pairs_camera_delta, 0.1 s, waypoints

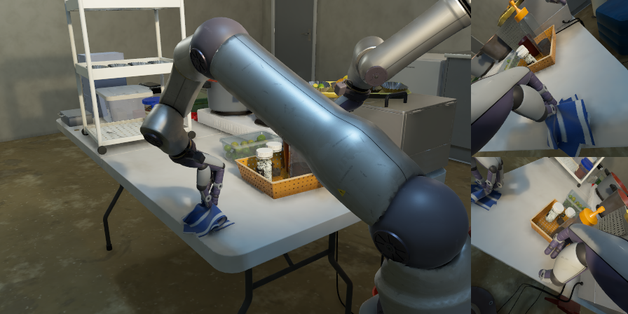R 254 -10 1018, 14 98 14, -53 -5 84, 35, tips 17 26 137, 25 77 138, 5 77 138, -14 78 134. L -59 108 1016, 5 94 35, -63 30 -71, 0, tips 16 -41 137, 23 -55 138, 6 -54 137, -12 -53 134. Camera 481, -3 -95 -32

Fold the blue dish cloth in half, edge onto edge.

R: position x=-1 y=+1 z=+0 rotation rx=+0.0 ry=-0.6 rz=+0.0 grip=+1 thumb thumb_x=+0 thumb_y=+0 thumb_z=+0 index index_x=+0 index_y=+1 index_z=+0 middle middle_x=+0 middle_y=+1 middle_z=+1 ring ring_x=+0 ring_y=+0 ring_z=+1 | L: position x=+0 y=+15 z=+5 rotation rx=+0.1 ry=+0.8 rz=+0.4 grip=+1 thumb thumb_x=+4 thumb_y=-27 thumb_z=-12 index index_x=-1 index_y=+16 index_z=-7 middle middle_x=+0 middle_y=+7 middle_z=-4 ring ring_x=+0 ring_y=+0 ring_z=+0
